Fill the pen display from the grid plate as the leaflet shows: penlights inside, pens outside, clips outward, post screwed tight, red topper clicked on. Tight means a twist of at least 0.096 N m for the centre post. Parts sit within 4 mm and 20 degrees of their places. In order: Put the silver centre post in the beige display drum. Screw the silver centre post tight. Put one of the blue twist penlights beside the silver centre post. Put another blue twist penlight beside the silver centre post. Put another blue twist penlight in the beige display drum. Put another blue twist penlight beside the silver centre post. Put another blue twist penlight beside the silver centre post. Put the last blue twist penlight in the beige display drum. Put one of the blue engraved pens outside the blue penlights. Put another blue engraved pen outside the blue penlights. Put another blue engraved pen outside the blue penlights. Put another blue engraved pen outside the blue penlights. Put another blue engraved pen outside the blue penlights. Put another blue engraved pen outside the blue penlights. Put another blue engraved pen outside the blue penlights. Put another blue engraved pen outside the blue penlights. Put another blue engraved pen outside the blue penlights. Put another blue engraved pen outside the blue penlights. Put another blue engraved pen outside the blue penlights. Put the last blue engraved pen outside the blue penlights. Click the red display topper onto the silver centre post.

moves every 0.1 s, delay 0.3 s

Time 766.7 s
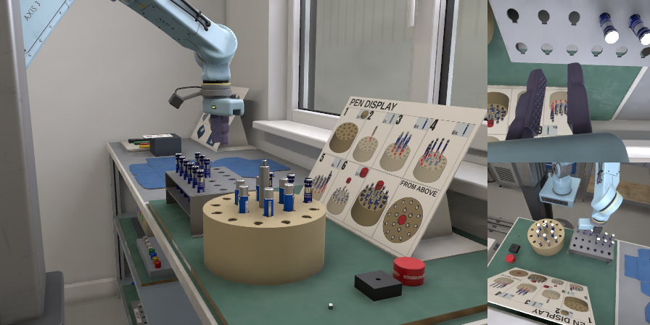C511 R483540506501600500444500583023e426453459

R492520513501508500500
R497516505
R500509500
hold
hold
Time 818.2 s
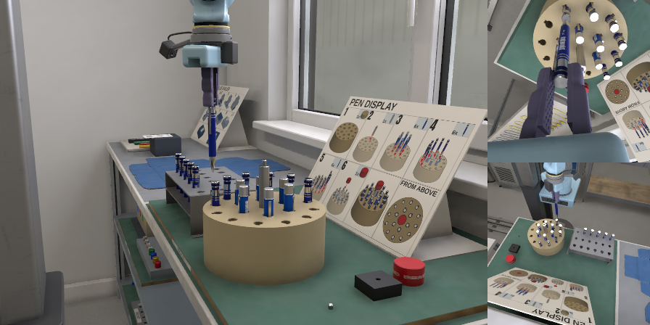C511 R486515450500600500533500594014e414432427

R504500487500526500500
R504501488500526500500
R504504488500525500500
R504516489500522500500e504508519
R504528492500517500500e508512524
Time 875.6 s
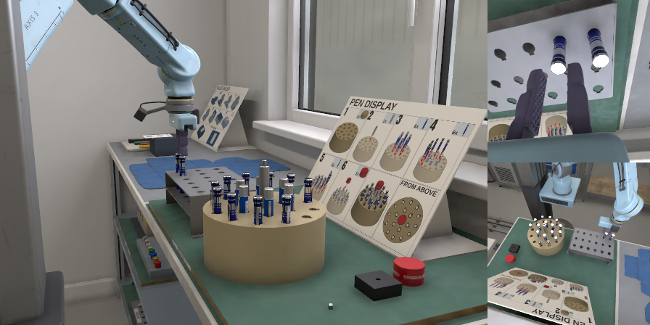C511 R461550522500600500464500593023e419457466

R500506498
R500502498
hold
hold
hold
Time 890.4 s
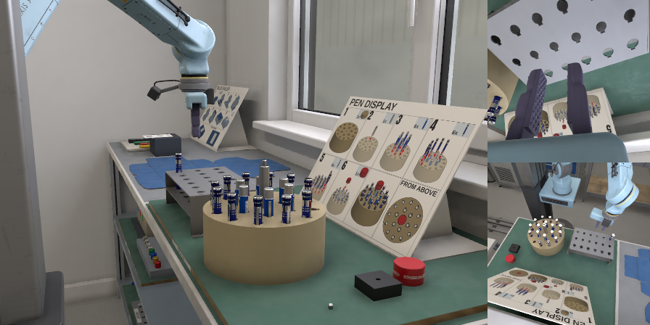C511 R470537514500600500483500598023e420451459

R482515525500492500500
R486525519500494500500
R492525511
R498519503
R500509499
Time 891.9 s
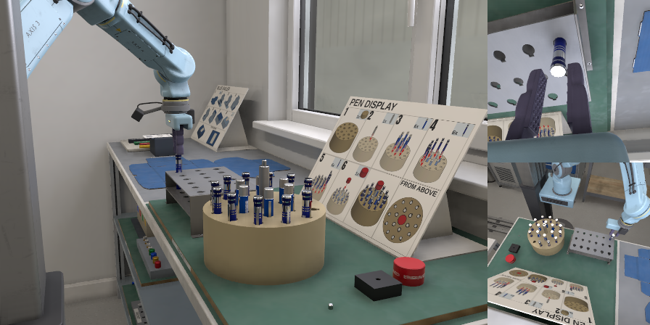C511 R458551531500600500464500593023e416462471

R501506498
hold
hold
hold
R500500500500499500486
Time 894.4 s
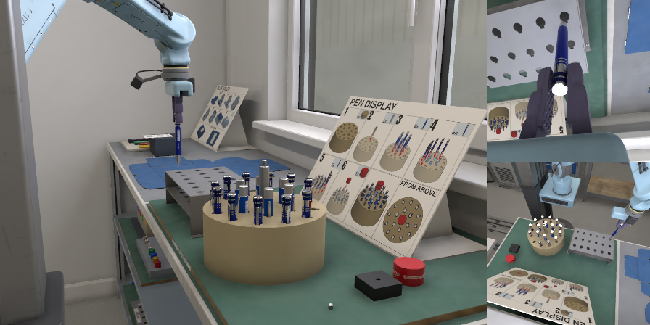C511 R459529530500600500464500593014e415456465

R524490470500505500500
R526496470500506500500
R527499469500506500500
R527500469499505500500
R526500469499505500500
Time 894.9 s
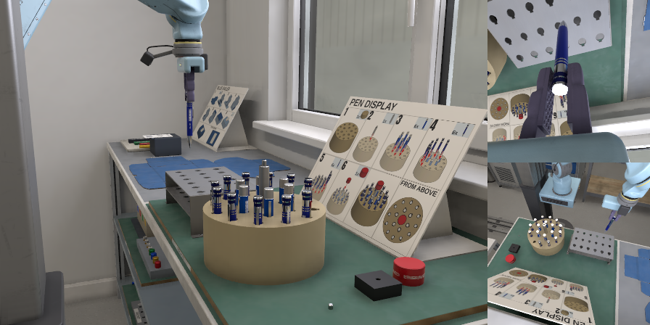C511 R469518517500600501471499596014e418448456

R527501468500506500500
R526501468500506500500
R526500468500505500500
R526499469500505500500
R527499468500506500500
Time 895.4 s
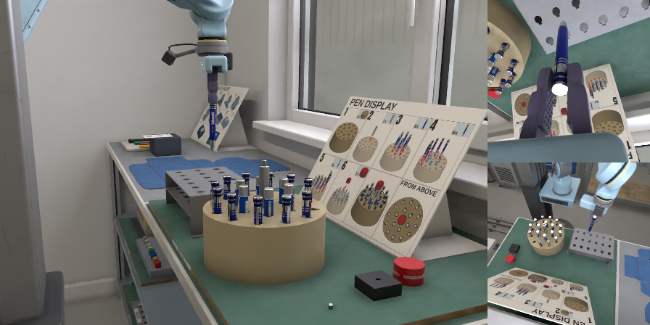C511 R483518500500600500482500598014e423445449

R527500469500506500500
R527500469500505500500
R526500469499505500500
R526500469499506500500
R526499468500506499500
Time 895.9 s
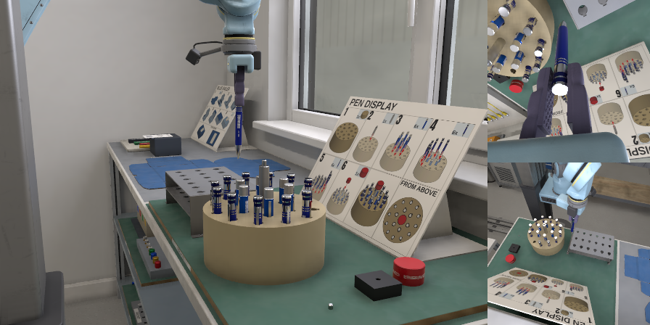C511 R498518483500600501492499600014e430443444

R527499468500505499500
R527500468500506500500
R527501469500506500500
R526500469500505500500
R526501468500505500500
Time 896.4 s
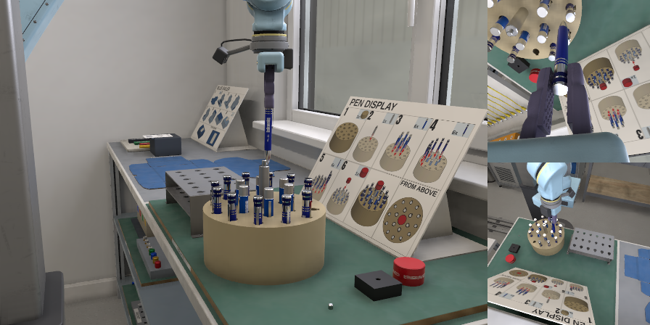C511 R512518465500600500502500600014e437444439

R526506469500505500500
R521516474500505500500
R516526482
R508526492500502499500
R502520497500501499500
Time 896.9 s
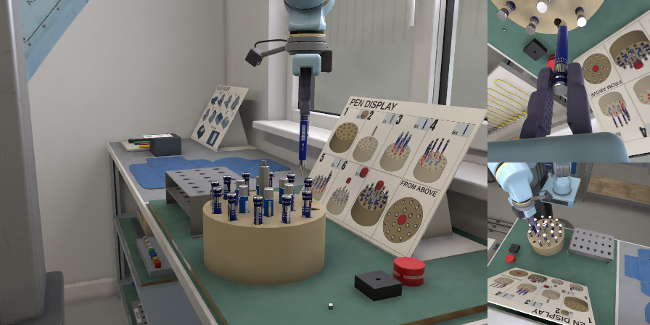C511 R527520448500600500512500599014e448447435

R499509500
hold
hold
R500500500
hold
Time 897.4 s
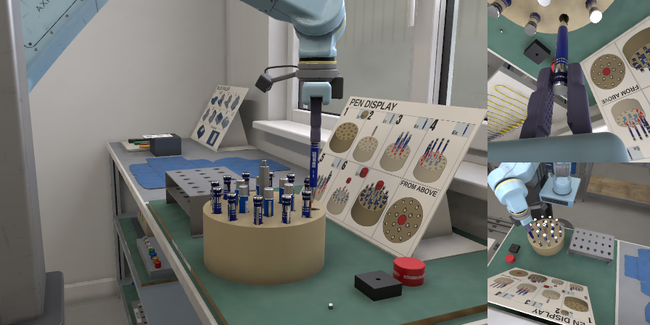C511 R530530445500600500515500599014e453451436

R501502500
R501505500500499501500
R500506500
R500506500
R500505500
R500505500
R500505500
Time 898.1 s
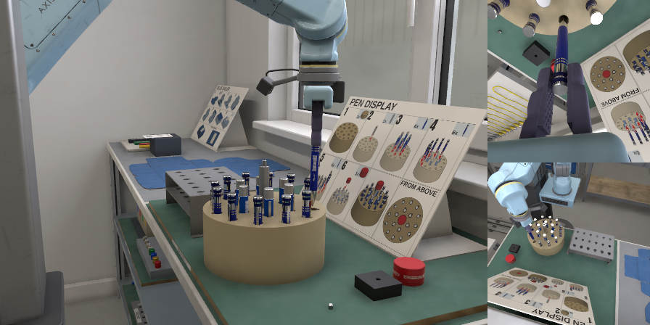C511 R530532445499600500514500599014e454452436

R500506500
R500506500
R500506499
R500506499
R500506500
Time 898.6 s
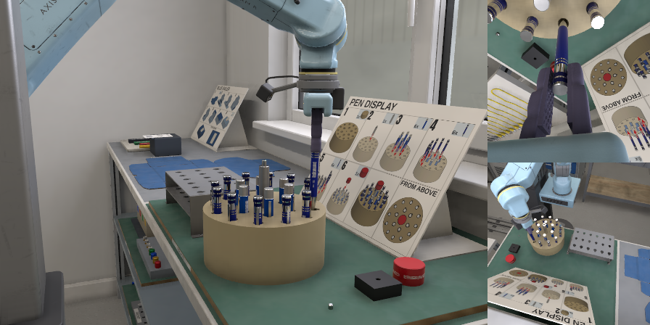C511 R530535445500600500514500599014e455453437

R500505500
R500505500
R500506500
R500506500
R500505500
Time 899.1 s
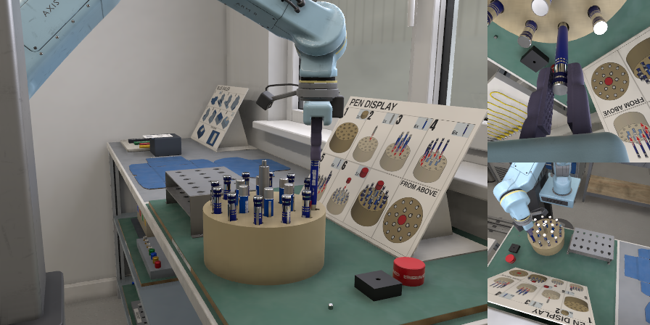C511 R530538445500600500514500599014e456454437

R500505500
R500506500
R500506500
R500505500
R500505500
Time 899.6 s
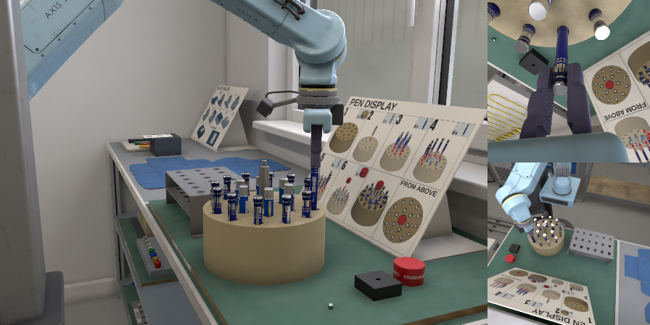C511 R530541445500600500514500599014e456455438

R500506500
R500506500
R500505500
R500505500
R500506500
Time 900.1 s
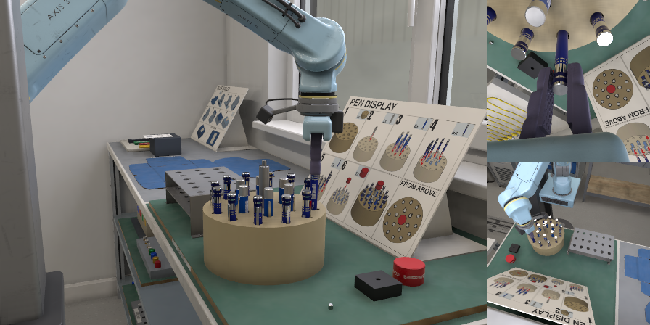C511 R530544445500600500514500599014e457456439

R500506500
R500505500
R500505500
R500506500
R499506500
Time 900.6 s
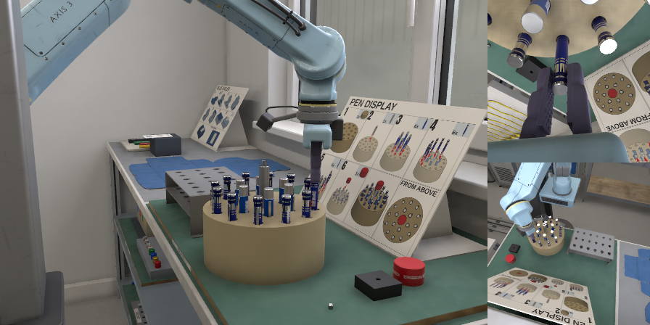C511 R530547444500600500514500599014e458457439

R499506500
R500505501
R500505501
R500505500
R500506500
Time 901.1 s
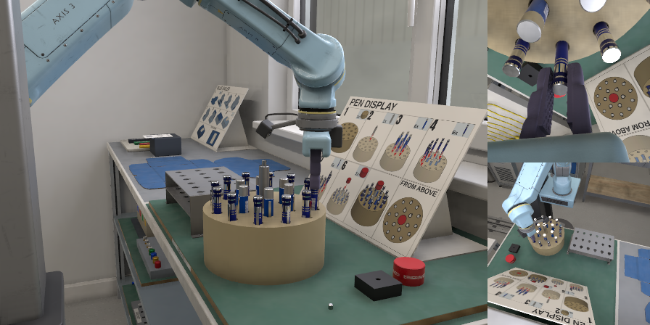C511 R530550445500600500514500599014e459458440

R500505500
R500504500
R500503500
R500503500
R500502500
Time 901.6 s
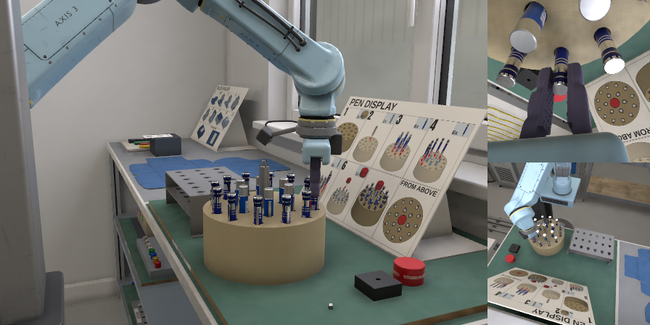C511 R530553445500600500514500599014e460460440

R500502500
R500502500
R500502500
R500500500
hold
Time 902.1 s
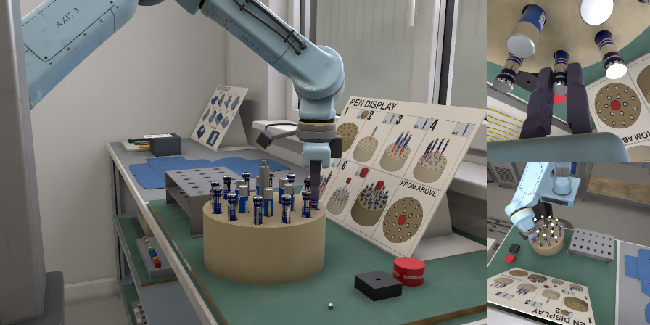C511 R530554445500600500514500599014e461460441

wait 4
R500500500500500500514
R500500500500500500509
hold
hold
hold
R500500501
R500499502
R500495502
R500489500
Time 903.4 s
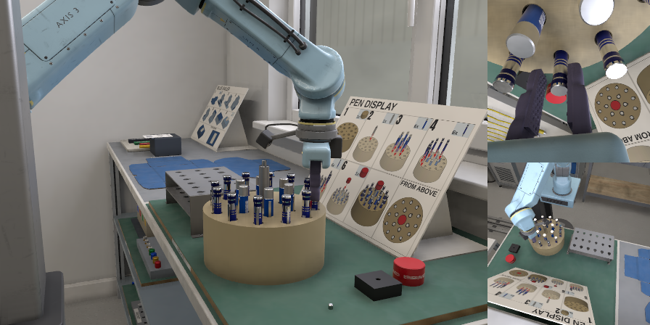C511 R530554445500600500514500599023e461460440

R501482499
R501476500
R500482500
R499493500
hold
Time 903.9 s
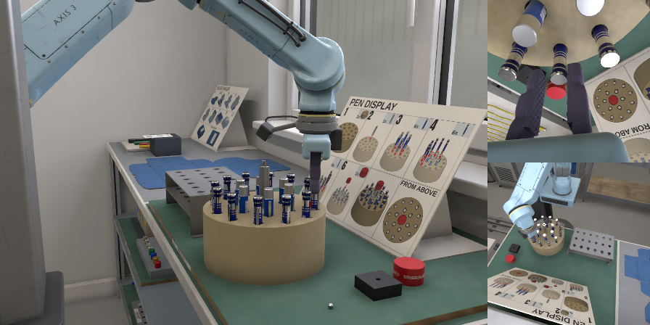C511 R530550445500600500514500599023e459458440

R500500500
R501500500500500500535
R505498498500499500500
R510494496500497500500
R519494492500493500500
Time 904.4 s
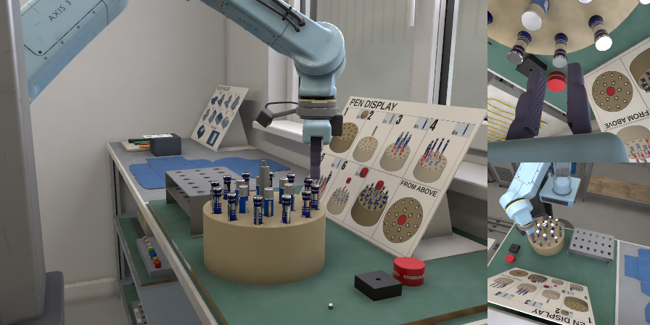C511 R530545445500600500514500599023e458456439

R528496488500488500500
R535500484500485500500
R537504483501483500500
R537507483501483499500
R536508484500484499500
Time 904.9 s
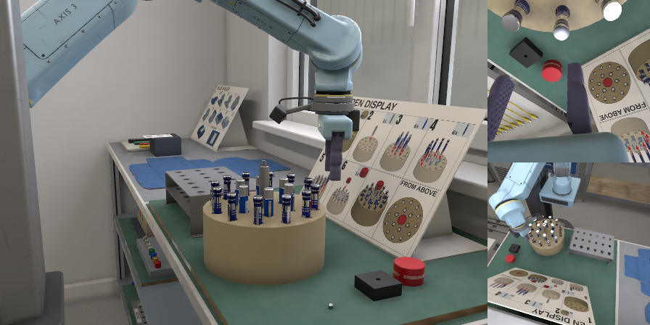C511 R538543442500600500503500600058e463460436

R532515486500485500500
R527524488500487500500
R519532491500492499500
R510536496500495499500
R505539499
